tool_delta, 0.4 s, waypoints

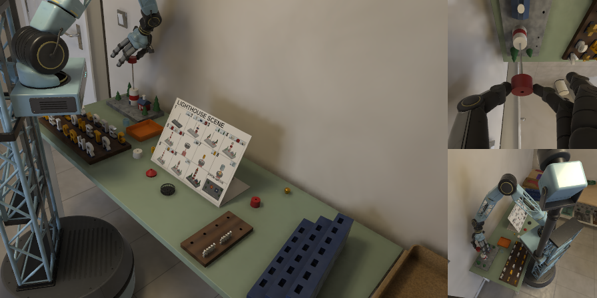R -418 662 1860, -42 85 31, -69 -7 -72, 39, tips 0 -33 176, 30 94 176, 0 29 178, -30 95 176. Base. Camera 951, 4 54 84, 100 -8 0

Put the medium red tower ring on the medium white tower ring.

R535496554500500500485t500508498i500500500m500488497r500501499 B500500500
